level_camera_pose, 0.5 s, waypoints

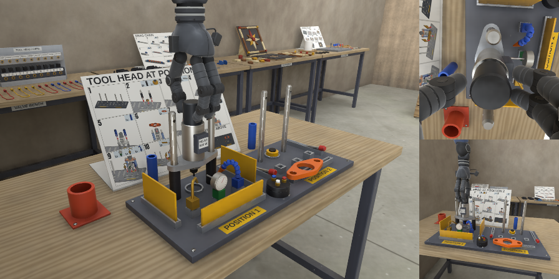R -39 191 689, 0 100 0, 66 0 -75, 53, tips 0 -38 176, 15 37 178, -15 38 178. Base. Camera 1213, 0 36 93, 100 0 0
R490548422500600500566500425053t500500500i500500500m500500500 B500500500

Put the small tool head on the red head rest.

R490549422500600500566500425052t500502500i500498500m500498500
